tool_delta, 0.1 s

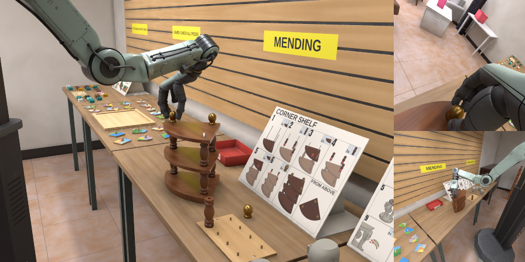R -84 327 1303, 0 100 0, -80 0 60, 24, tips 19 33 149, 31 76 150, 7 76 150, -13 51 67. Base. Camera 576, 0 29 96, 100 0 0

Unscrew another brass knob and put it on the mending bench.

R501500500500500530514t500492500i500509500m500509500r500498506 B500500500
